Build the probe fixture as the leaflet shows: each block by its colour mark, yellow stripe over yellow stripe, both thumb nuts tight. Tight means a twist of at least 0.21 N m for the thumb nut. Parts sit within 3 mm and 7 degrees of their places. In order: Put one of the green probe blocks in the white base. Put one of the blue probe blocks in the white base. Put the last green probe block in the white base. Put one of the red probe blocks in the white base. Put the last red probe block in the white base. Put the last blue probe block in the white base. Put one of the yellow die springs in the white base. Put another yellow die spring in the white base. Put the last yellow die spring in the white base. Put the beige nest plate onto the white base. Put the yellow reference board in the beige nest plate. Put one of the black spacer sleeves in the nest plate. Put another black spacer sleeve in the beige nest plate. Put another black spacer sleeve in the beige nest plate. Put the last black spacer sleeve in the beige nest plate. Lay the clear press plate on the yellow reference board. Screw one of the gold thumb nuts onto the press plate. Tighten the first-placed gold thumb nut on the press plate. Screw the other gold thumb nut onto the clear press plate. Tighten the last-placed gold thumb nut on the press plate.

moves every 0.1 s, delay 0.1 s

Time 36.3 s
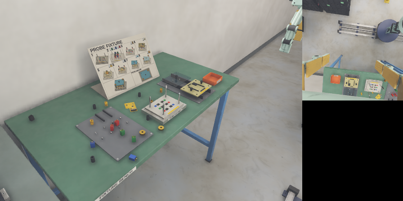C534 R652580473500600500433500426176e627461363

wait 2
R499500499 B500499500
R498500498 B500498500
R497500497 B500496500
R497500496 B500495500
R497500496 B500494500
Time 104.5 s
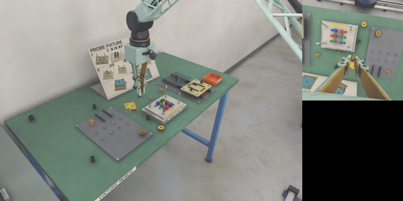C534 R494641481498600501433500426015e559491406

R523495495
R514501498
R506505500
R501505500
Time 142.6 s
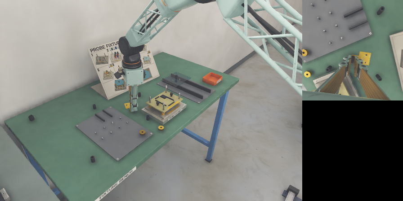C534 R483668481499600500470500595010e546511413

R500476500
R504462501
R507457502500499500500
R514461502499495500500
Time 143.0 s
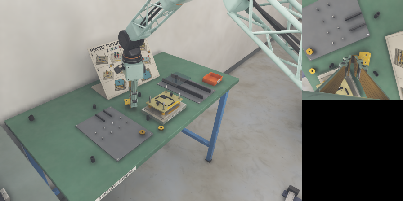C534 R483659482499600501470499595010e549505411

R517470503499489499500
R514484503499480499500
R508492502499473499500
R505496501500470499500
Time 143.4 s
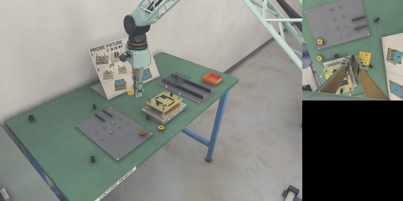C534 R489646483498600500454499589010e555496408

R505497501500470499500
R506497501501470499500
R506497502500470500500
R506497501500470500500
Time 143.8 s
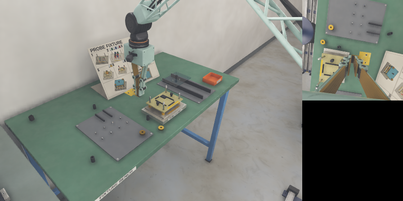C534 R492644483500600500419500559010e557495408

R506498501500470500500
R506497500500470500500
R506497501500470500500
R507497501500470499500
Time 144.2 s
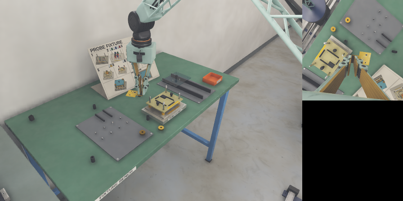C534 R494643484499600500401499516010e559494408

R507498502500470499500
R507498502500470500500
R507498502500470500500
R508497501500470500500
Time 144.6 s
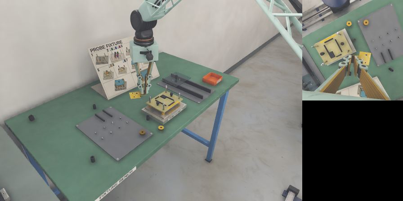C534 R497642484500600500405500470010e560493408

R509498501500470500500
R510498502500470500500
R509499502500470500500
R508498501500470500500
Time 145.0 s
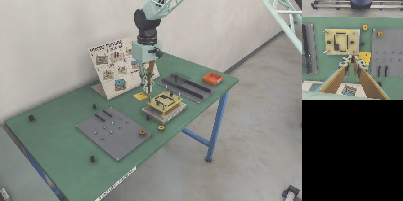C534 R501641485499600500428499431010e563491409

R508499501500469499500
R507498501500470499500
R505499502500470500500
R505499501500470500500
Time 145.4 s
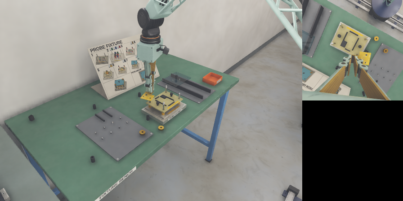C534 R504640486500600500467500406010e564490409

R505500501500470500500
R505500501500470500500
R505499501500470500500
R505499500500470500500
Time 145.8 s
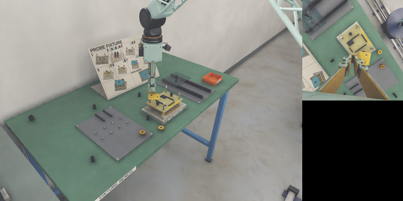C534 R506640486500600500507500400010e566489409

R504500500501470500500
R504501501500470500500
R505501501500471500500
R511505503500478500500
